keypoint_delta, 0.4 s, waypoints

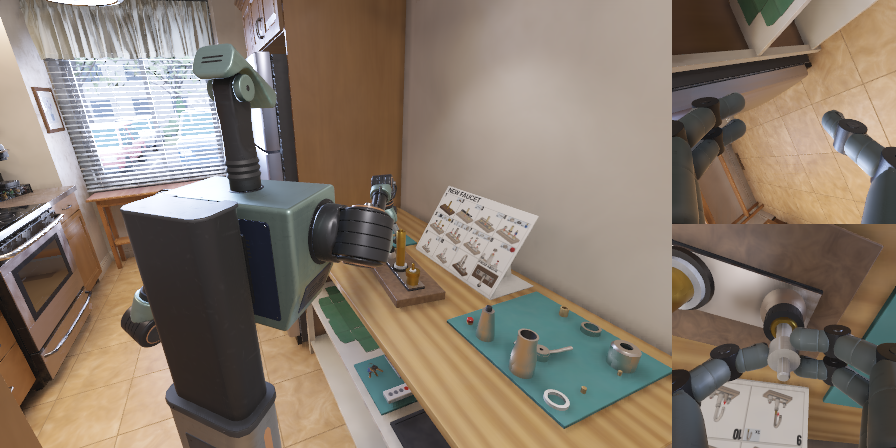R 184 533 1140, 13 99 6, -56 2 83, 13, tips 0 -18 129, 12 12 130, -12 13 130. L -314 698 1125, 17 72 68, -22 70 -68, 60, tips 0 39 145, 12 -38 147, -12 -38 146. Base. Camera 1498, -2 37 93, 100 5 0

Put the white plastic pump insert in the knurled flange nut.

R499508501493501511507500489t500503498i500497499m500495497 L500500500500500500500500500t500500500i500500500m500500500 B500500500
